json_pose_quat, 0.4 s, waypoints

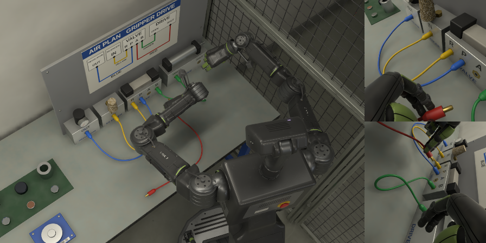R 665 -54 145, 38 8 -92, -26 96 -3, 30, tips 15 24 125, 24 69 125, 6 70 125, -10 40 66, -22 39 59. L 529 168 106, 39 -14 -91, 16 -96 22, 10, tips 15 -35 124, 24 -60 125, 6 -59 124, -10 -43 56, -22 -41 51. Base. Camera -433 546 1856, 44 -20 -88, -30 -95 6
{"right": {"position": [0.665, -0.054, 0.145], "rotation": [0.198, -0.134, 0.971, 0.012], "gripper": 0.030, "thumb": [0.015, 0.024, 0.125], "index": [0.024, 0.069, 0.125], "middle": [0.006, 0.070, 0.125], "ring": [-0.010, 0.040, 0.066], "little": [-0.022, 0.039, 0.059]}, "left": {"position": [0.529, 0.168, 0.106], "rotation": [0.092, 0.972, 0.101, 0.189], "gripper": 0.010, "thumb": [0.015, -0.035, 0.124], "index": [0.024, -0.060, 0.125], "middle": [0.006, -0.059, 0.124], "ring": [-0.010, -0.043, 0.056], "little": [-0.022, -0.041, 0.051]}, "base": [0.000, 0.000, 0.000]}

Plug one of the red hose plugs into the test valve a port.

{"right": {"position": [0.665, -0.054, 0.146], "rotation": [0.197, -0.133, 0.971, 0.013], "index": [0.024, 0.068, 0.125], "little": [-0.021, 0.039, 0.059]}, "left": {"position": [0.568, 0.213, 0.063], "rotation": [0.085, 0.960, 0.214, 0.158], "gripper": 0.000, "thumb": [0.017, -0.050, 0.119], "index": [0.022, -0.051, 0.122], "middle": [0.005, -0.054, 0.122], "little": [-0.021, -0.041, 0.052]}}
